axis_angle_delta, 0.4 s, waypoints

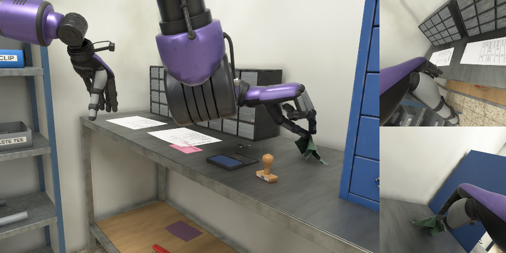R 632 -788 988, -6 -62 -78, -6 -78 62, 0, tips 26 72 216, 29 95 218, 12 78 110, -18 75 98, -39 73 89. L 764 -25 1008, 0 0 -100, -100 0 0, 168, tips 26 19 216, 37 -182 218, 7 -183 219, -22 -184 213, -49 -181 180. Camera -349 -502 1207, 97 11 -22, 11 -99 1

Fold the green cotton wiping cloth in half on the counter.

right position: -0.3 2.1 -0.6; rotation: 1.00 -0.09 -0.04 6.1; gripper: 0.1; thumb: 0.2 1.7 -0.6; index: 0.3 -1.5 -0.5; middle: 0.0 0.0 0.0; ring: 0.0 0.1 -0.1; little: 0.1 -0.1 0.0
left position: 0.0 0.0 0.0; rotation: -0.01 -0.99 -0.13 0.1
